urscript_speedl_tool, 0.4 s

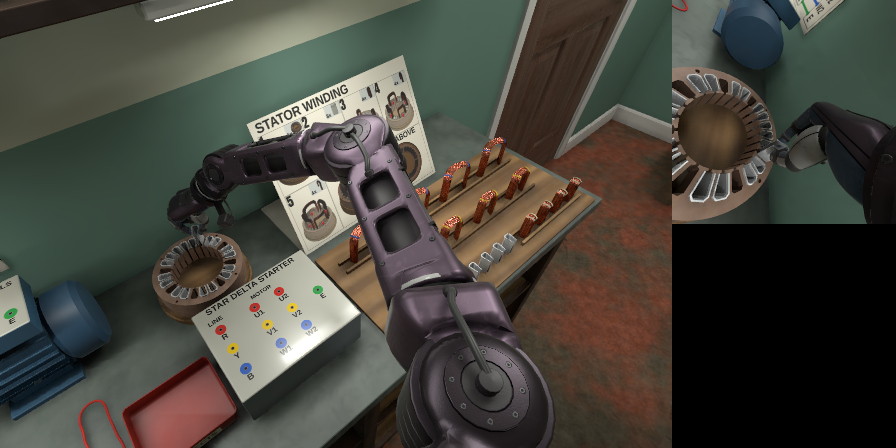R -308 572 511, -10 98 18, -99 -8 -10, 2, tips 13 28 104, 13 47 105, 6 37 56, -8 35 49, -18 34 45. Base. Camera 674, -3 74 67, 100 4 0

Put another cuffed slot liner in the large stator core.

speedl(in_tool([0.001, -0.001, 0.006, 0.01, 0.10, 0.02]), a=5)
rq_move(254)
set_thumb([0.000, 0.000, 0.000])
set_index([0.000, 0.000, 0.000])
set_middle([0.000, 0.000, 0.000])
set_ring([0.000, 0.000, 0.000])
set_little([0.000, 0.000, 0.000])
set_base([0.000, 0.000, 0.000])
